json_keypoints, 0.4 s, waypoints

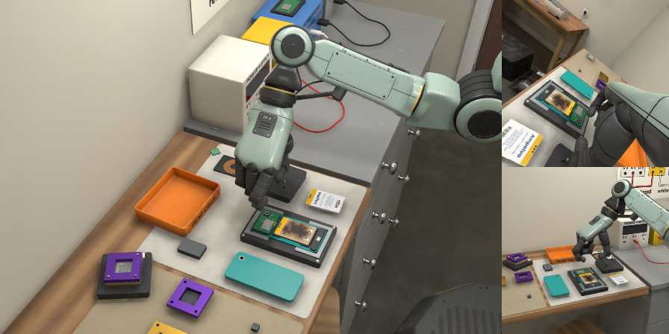R 606 115 48, 0 0 -100, 26 97 0, 28, tips 22 23 128, 22 89 131, 8 53 90, -13 48 80. Base. Camera 495 897 835, 13 -73 -68, -98 -18 0
{"arm": {"points": [606.5, 114.9, 168.2, 599.7, 91.7, 48.2, 612.2, 138.5, 48.2], "thumb": [22.3, 23.2, 128.3], "index": [22.1, 89.0, 130.7], "middle": [8.1, 52.5, 89.7], "ring": [-13.5, 48.3, 79.8]}, "base": [0.0, 0.0, 0.000]}

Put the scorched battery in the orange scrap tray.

{"arm": {"points": [555.4, 168.2, 157.9, 549.1, 144.3, 38.0, 561.8, 191.5, 37.8], "index": [22.2, 88.5, 130.7], "middle": [8.2, 52.5, 89.9], "ring": [-13.5, 48.3, 79.9]}}
